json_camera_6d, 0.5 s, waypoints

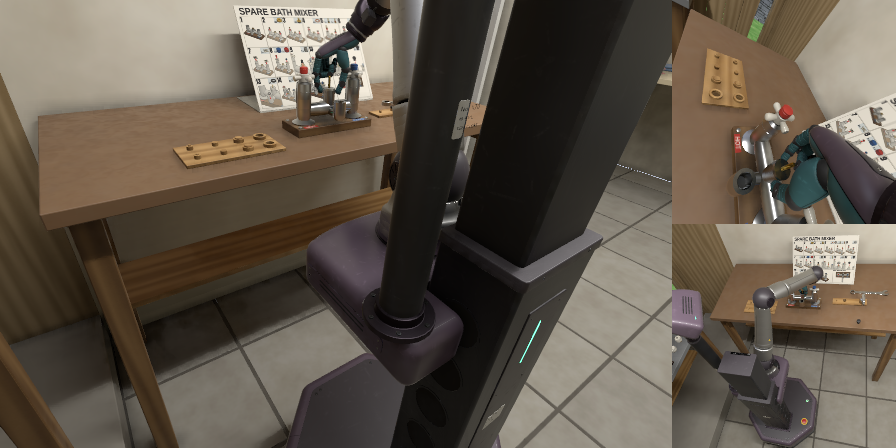R -16 -348 944, -5 84 53, -99 -10 6, 18, tips 14 25 124, 15 71 125, 7 45 69, -9 41 63, -22 40 57. Base. Camera 1151, 5 -84 -53
{"arm": {"position": [-0.016, -0.348, 0.944], "rotation": [-0.099, 0.527, -0.844, -0.994, -0.098, 0.056], "gripper": 0.018, "thumb": [0.014, 0.025, 0.124], "index": [0.015, 0.071, 0.125], "middle": [0.007, 0.045, 0.069], "ring": [-0.009, 0.041, 0.063], "little": [-0.022, 0.040, 0.057]}, "base": [0.000, 0.000, 0.000]}

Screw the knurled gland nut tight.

{"arm": {"position": [-0.017, -0.348, 0.945], "rotation": [-0.100, 0.527, -0.844, -0.994, -0.097, 0.057], "gripper": 0.007, "thumb": [-0.004, 0.033, 0.124], "index": [0.033, 0.063, 0.125], "middle": [0.007, 0.045, 0.068], "ring": [-0.009, 0.041, 0.063], "little": [-0.021, 0.040, 0.057]}, "base": [0.000, 0.000, 0.000]}
